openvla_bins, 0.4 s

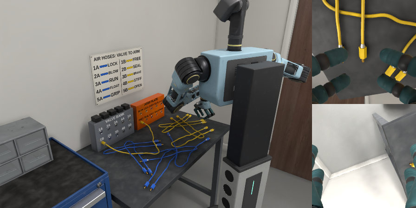R 580 -58 1509, 2 93 37, -89 18 -41, 112, tips 19 -66 131, 19 66 131, -19 66 131, -19 -66 131. L 315 98 1470, 2 93 37, -60 -29 75, 32, tips 19 24 109, 19 -25 110, -19 -24 109, -19 24 109. Base. Camera 1549, -2 -93 -37

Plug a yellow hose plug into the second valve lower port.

128 128 128 128 128 128 255 128 128 128 128 128 128 128 128 128 128 128 128 132 174 149 128 124 125 54 128 128 128 128 128 128 128 128 128 128 128 128 128 128 128
